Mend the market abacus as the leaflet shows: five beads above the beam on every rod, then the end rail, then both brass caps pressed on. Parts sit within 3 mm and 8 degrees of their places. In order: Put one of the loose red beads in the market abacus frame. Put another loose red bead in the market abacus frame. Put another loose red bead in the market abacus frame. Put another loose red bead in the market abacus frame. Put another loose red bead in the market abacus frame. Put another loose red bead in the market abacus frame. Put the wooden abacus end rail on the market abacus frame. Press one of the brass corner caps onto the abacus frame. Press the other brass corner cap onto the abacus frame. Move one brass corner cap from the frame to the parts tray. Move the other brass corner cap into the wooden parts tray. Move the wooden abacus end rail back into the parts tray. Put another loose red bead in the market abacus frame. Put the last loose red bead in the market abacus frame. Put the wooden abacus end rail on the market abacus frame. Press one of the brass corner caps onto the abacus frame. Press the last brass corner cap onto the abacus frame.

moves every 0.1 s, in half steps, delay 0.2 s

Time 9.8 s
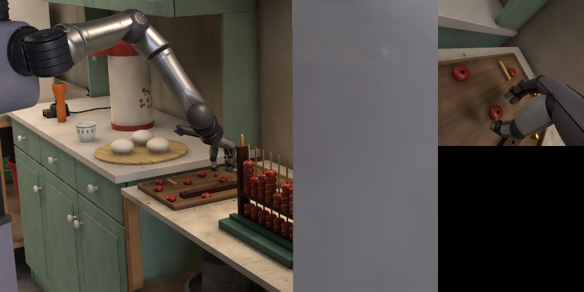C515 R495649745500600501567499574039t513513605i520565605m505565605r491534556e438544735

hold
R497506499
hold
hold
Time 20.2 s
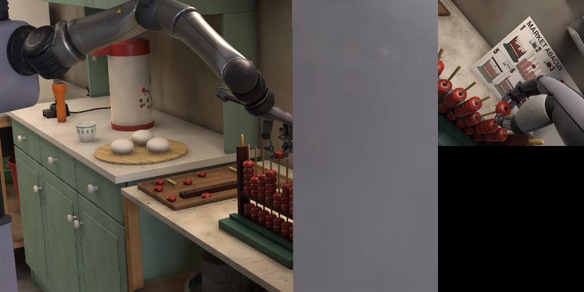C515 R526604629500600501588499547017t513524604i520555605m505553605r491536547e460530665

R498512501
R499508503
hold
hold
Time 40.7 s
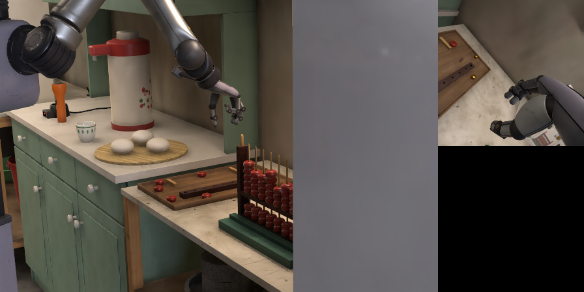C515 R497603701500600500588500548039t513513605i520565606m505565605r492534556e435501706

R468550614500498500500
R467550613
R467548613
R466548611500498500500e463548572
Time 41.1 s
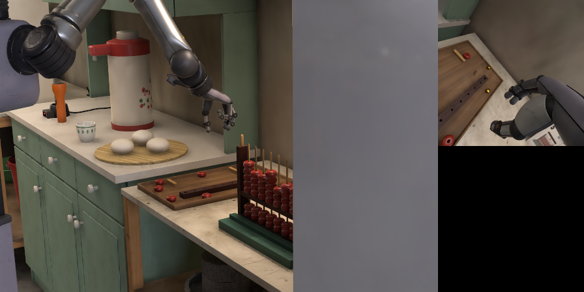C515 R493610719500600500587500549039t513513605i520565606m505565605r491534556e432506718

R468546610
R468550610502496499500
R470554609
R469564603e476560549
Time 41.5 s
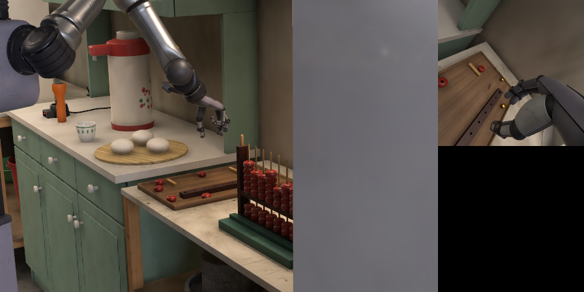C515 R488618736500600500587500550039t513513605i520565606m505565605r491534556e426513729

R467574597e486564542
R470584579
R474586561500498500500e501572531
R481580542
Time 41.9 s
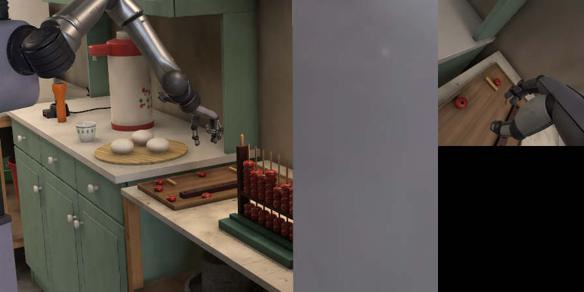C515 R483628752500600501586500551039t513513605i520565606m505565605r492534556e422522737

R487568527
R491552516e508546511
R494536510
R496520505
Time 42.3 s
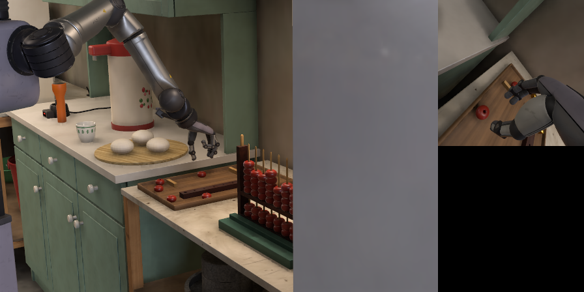C515 R481641759500600500586500551039t513513605i520565606m505565605r492534556e422533741

hold
hold
hold
hold
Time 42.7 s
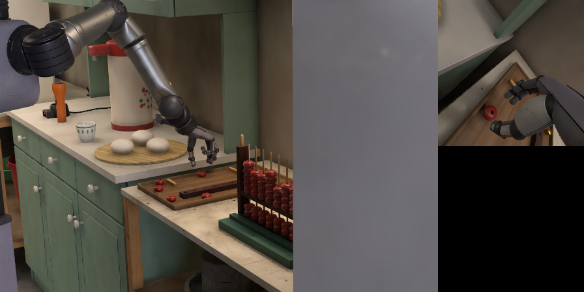C515 R480645760500600500586500551039t513513605i520565606m505565605r491534556e423537742

R498504501
R496510502
R496520502
R494528501
R494534501
R494536501e508532502
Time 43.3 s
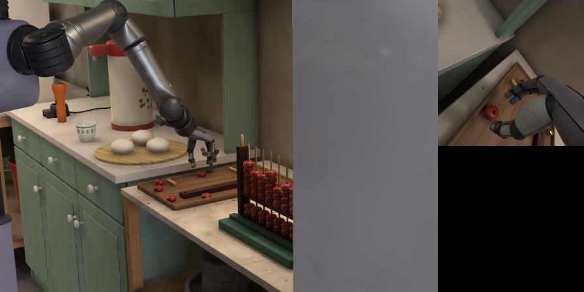C515 R480646760500600501586500551039t513513605i520565606m505565605r492534556e423539742

R496530502
R498524501
R498514501
hold
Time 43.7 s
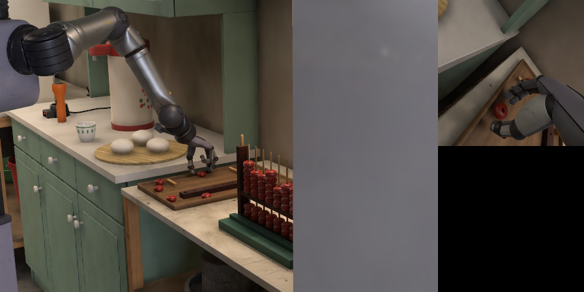C515 R480652760500600500586500552039t513513605i520565606m505565605r491534556e424543743

hold
hold
Rt500505500i500495500m500496500
Rm500495500
Rt500505500i500494500m500495500
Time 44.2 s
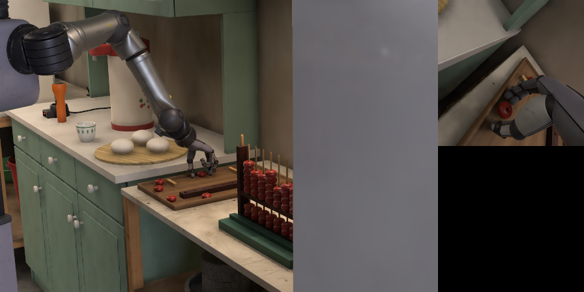C515 R480654760500600501586500551039t513513605i520565606m505565605r491534556e424545743

Rt500505500i500494500m500495500
Rt500504500i500494500m500495500
Rt500504500i500494500m500495500
Rt500505500i500494500m500495500
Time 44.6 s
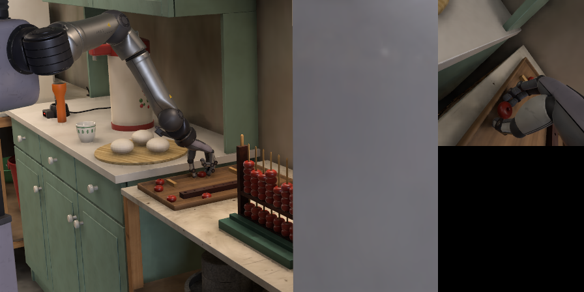C515 R480654760500600501586500552028t513518605i520559606m505559605r492534556e424545743

Rt500505500i500494500m500495500
Rt499500500m500499500
Rt500505499i499497499m500498499
Rt501510497i499497498m500496498r500500498
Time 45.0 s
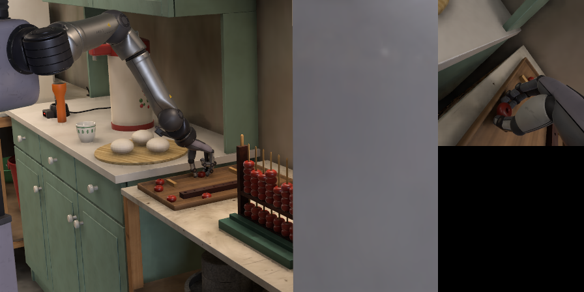C515 R480653761500600501586500552019t513521605i520553606m505555606r492534556e424545743

Rt501514496i499496498m500495498
Ri499495498m500495498r500500497
Ri499493498m500493498
Rr500500498
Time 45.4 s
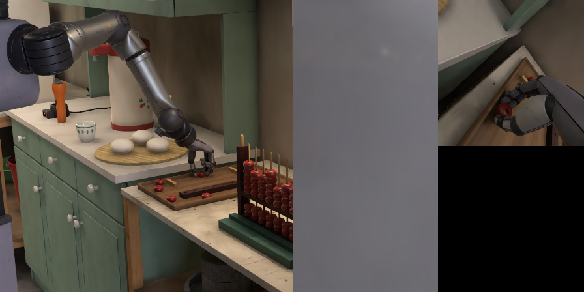C515 R480654760500600501586500552018t513523604i520552605m505554605r492534554e424545743

R497496499m500493497r500500498
R497490499
R497482499r500500498
R499466498
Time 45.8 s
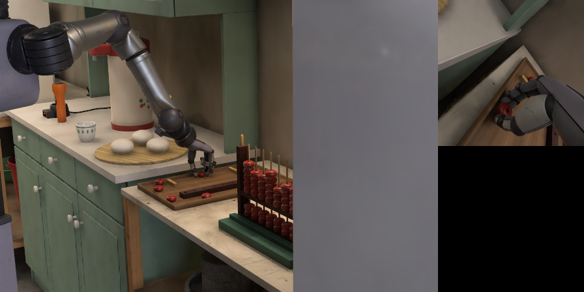C515 R480653760500600501586500551017t513523604i520551605m505554606r492534552e424545743

R499450498m500494498r500501498
R500430496
R499412494
R501396486r500501498
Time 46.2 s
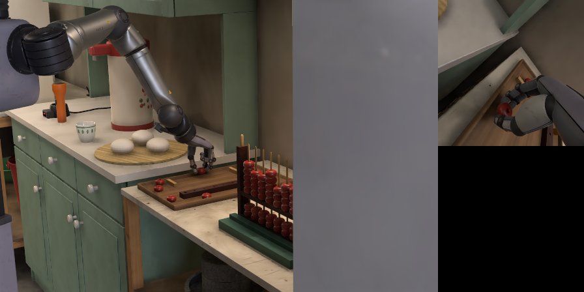C515 R480650760500600501586499551017t513522604i520551605m505554605r492534550e424541743

R503388476
R509388457500502500500
R514394441
R520406423
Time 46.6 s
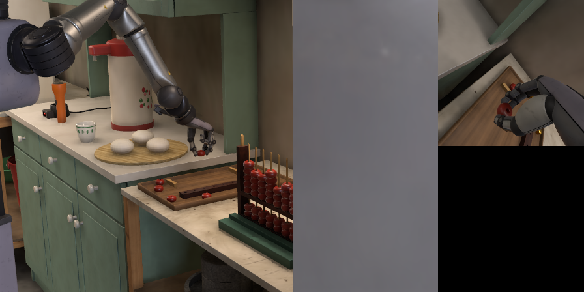C515 R480635759501600501586499552017t513523604i520551605m505554605r491535548e424527739

R525418410
R528432399501502502500
R530442394
R529448392
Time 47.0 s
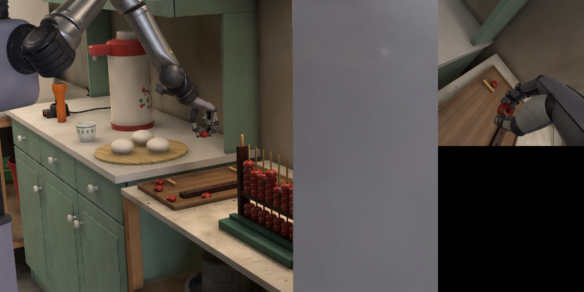C515 R483620748501600501586499551017t513523604i520551605m505554605r491535547e426512728

R528450390498502501500
R529450392
R529448392
R530448391500502500500
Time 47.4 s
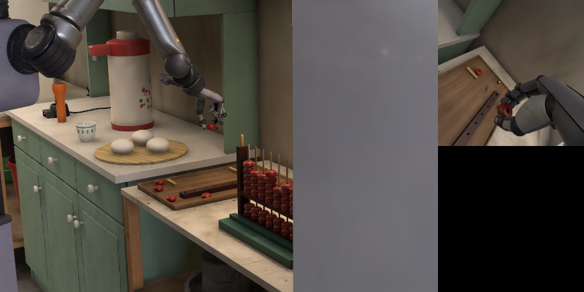C515 R489611731500600501587499550017t513523604i520551605m505554605r491535547e432503713

R531448388500502500500
R530450387
R530454389
R524464408500502500500e486500380
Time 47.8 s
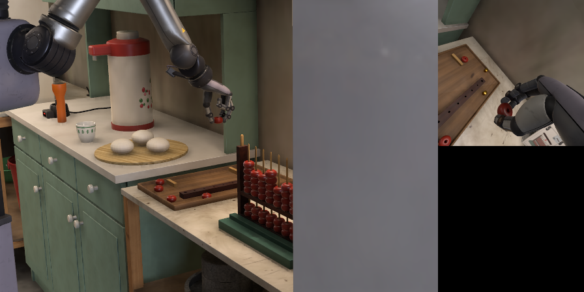C515 R494603714500600501587499549017t513523604i520551605m505554605r491535547e436496692

R518474427e485500438
R516482444
R513484452
R514484450e497492545
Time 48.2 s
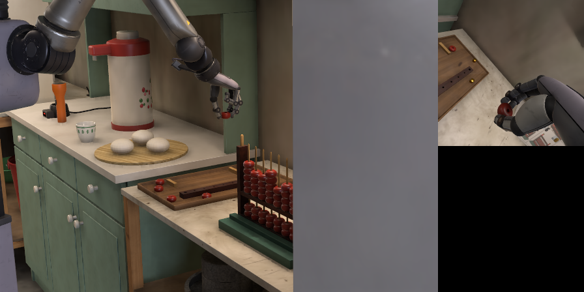C515 R498597699500600502587499548017t513523604i520551605m505554605r491535547e434495671

R520480431t502512497r500501500e503498566
R527476411498502501500e514506578
R533474396e528520574
R536476388e542534562
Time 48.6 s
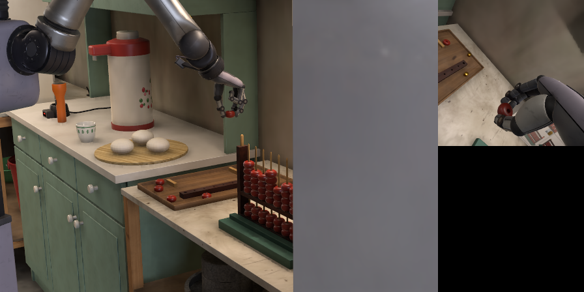C515 R501594690500600501588499548017t513523604i520551605m505554605r491536547e433494676

R541480385
R543484384
R547492384499502498500
R547498384
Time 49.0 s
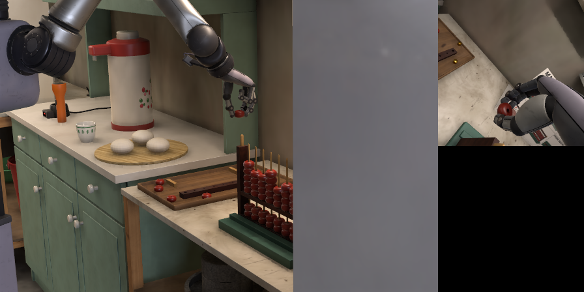C515 R507591673500600501588500547017t514523604i520551605m505553605r491536547e438498685

R549502383
R549502383
R549504383
R546506387
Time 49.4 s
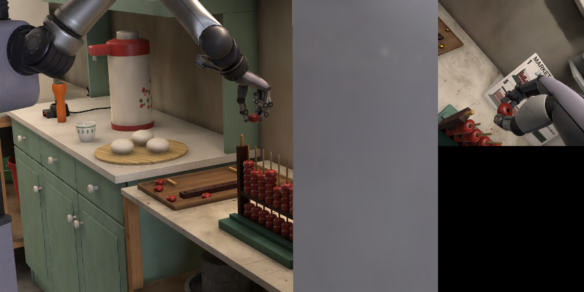C515 R515590655500600501588499547017t514523604i520551605m505553605r491536547e446504678

R541514399
R533524417
R520538444
R510546468
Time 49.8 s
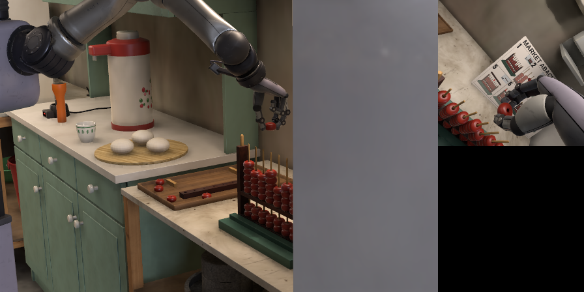C515 R523591637500600501588500547016t514523604i520551605m505553605r491536547e453515668

R502542487
R498532496
R497520499
hold
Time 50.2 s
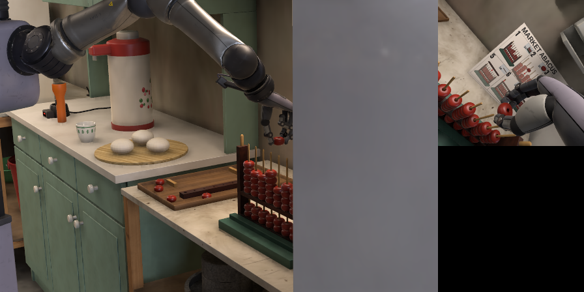C515 R526598630500600501588500547016t514523604i520551605m505553605r491536547e456523662

Rt500512497i499495498
hold
hold
hold
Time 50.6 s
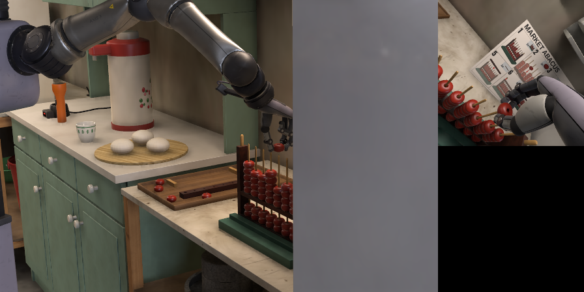C515 R526600630500600500588499547016t514523604i520551605m505553605r491536547e456524661

hold
R497496504
hold
hold
R499498503
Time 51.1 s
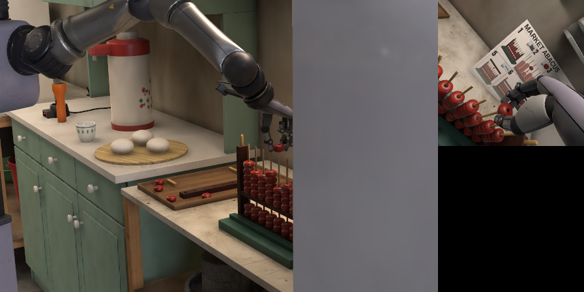C515 R526600630500600501588499547016t513523604i520551605m505553605r491536547e456524661

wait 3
R496500502
R496504502e498502492
R496508502
R496512502
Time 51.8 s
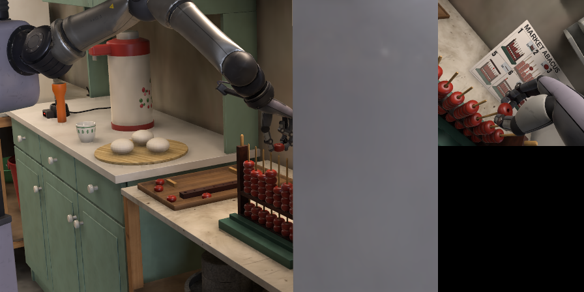C515 R526600630500600500588499547016t513523604i520551605m505553605r491536547e456524661

R496516502
R496518502i499496499m500493497
R496518502
R498518501
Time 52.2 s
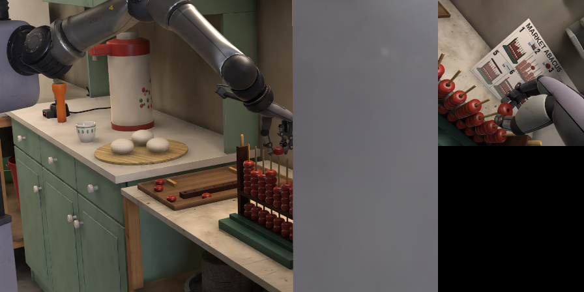C515 R525603630500600501588499547016t513523604i520551605m505553605r491536547e456524660

R499518503
R499516503
R499512503
R499510503
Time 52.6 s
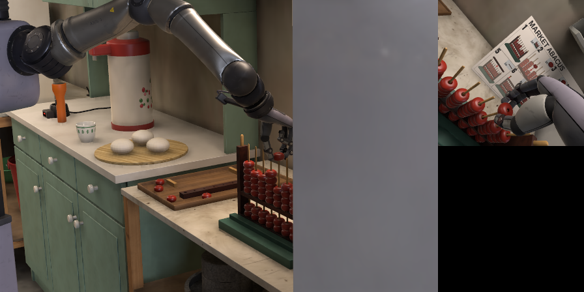C515 R526606630500600501588499547016t513523604i520551605m505554605r491536547e457526659

hold
hold
hold
hold
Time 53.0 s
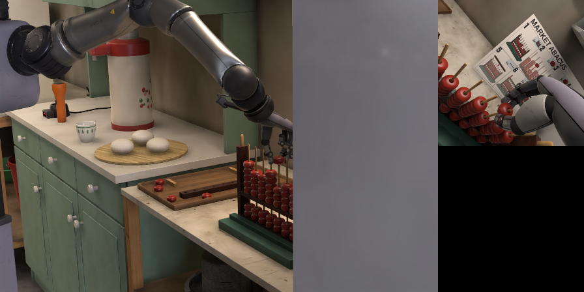C515 R526607630500600500588499547016t513523604i520551605m505554605r491536547e457527659

Rt500506499i500497500m500496499
Rt501500500i500500501m500499500
Rt500499500i500502500m500502500
Rt500498500i500503500m500503500
Rt500497500i500504499m500504500
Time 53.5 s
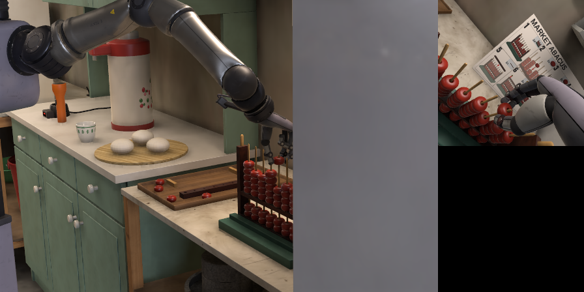C515 R526608630500600500588499547018t513522605i520552606m505554606r491536547e457527659

Rt500492500i500510500m500508500r500499502
Ri500511500m500509500r500498505
Rt499494500i500509500r500498506
Rr500499505
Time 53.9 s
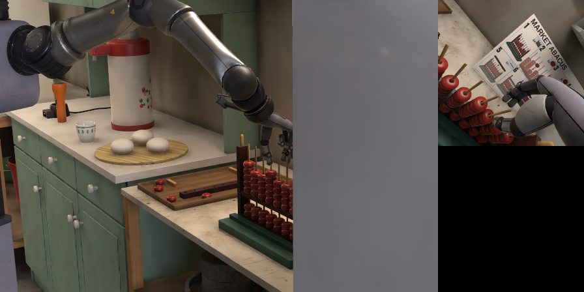C515 R526608630500600501588499547030t513517605i520559606m505560606r492536548e457527659

Rr500499504
hold
hold
hold
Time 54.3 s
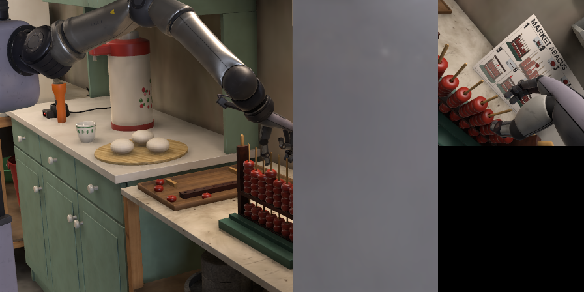C515 R526608630500600501588499547040t513513605i520565605m505566606r492534554e457527659

hold
R496490502
R496480502
R496464502
R497448504
R495430507
R489418517e484454525
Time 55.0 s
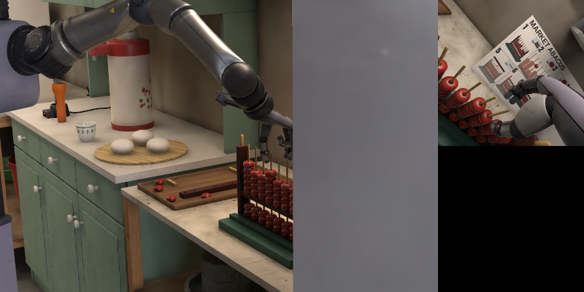C515 R525605630500600501588499547040t513513605i520566605m505566606r492533555e457525660

R476428544
R464446573500496500500
R455468599501488502500
R451484612501478502500e468442555
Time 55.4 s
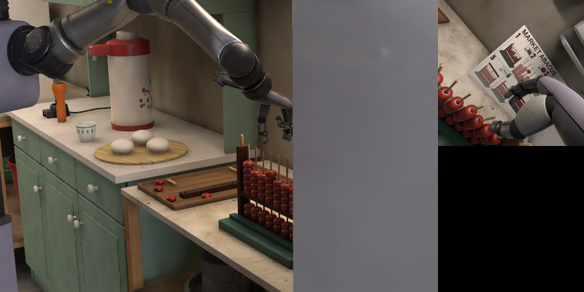C515 R524594632501600501588499547040t513513605i520566605m505566606r492533555e454519664

R447494618501470502500
R445502618500466500500
R442504617500466500500
R440506613500466500500e469464539
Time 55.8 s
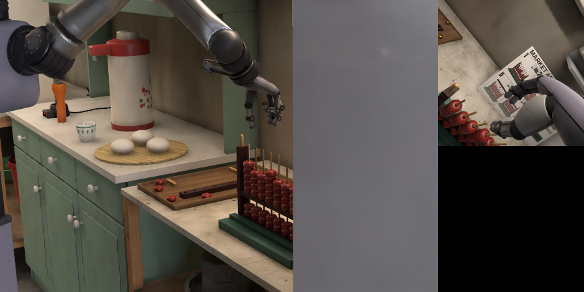C515 R517591648500600501584499554040t513513605i520566605m505566606r492533555e449509673

R439512612501466502500
R436520609501466502500
R429526606501466502500
R426530603500466500500e481486546
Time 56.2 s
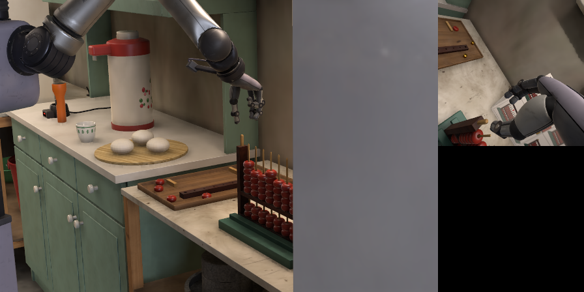C515 R508592666501600500573499569040t513513605i520566605m505566606r492533555e444502680

R421536599500466500500
R419542595500466500500
R417550587500466500500
R416552581501466502500
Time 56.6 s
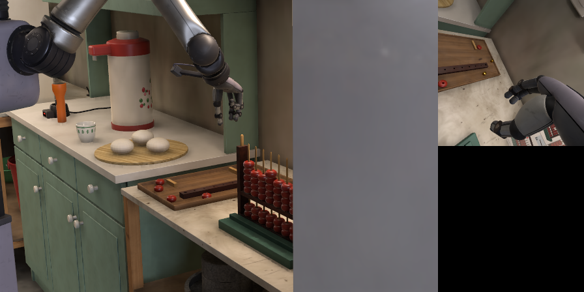C515 R498596682500600501559499581040t513513605i520566605m505566606r492533555e440499686

R416556576501466502500e504504503
R417556578501466502500
R418556580500466500500
R419554582500466500500
